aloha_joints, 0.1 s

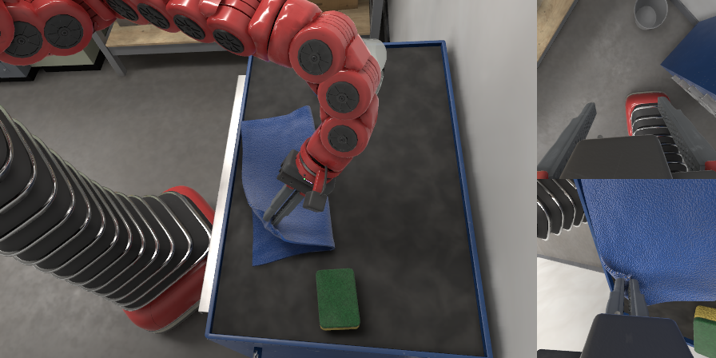R joints 6 35 32 -5 -39 -34 -101, 281 -548 79, -56 20 -80, 41 -77 -48, 5. L joints 50 36 -31 4 19 -38 20, 655 168 211, 0 0 -100, 0 -100 0, 80. Torso joints 789. Camera 173 -816 719, 20 45 -87, 76 -63 -15
[0.867, 0.637, -0.544, 0.074, 0.332, -0.669, 0.341, 1.00, 0.100, 0.607, 0.559, -0.082, -0.686, -0.601, -1.755, 0.06, 0.789]

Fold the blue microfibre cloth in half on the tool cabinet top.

[0.867, 0.637, -0.544, 0.074, 0.332, -0.669, 0.342, 1.00, 0.103, 0.601, 0.561, -0.089, -0.670, -0.590, -1.743, 0.08, 0.789]
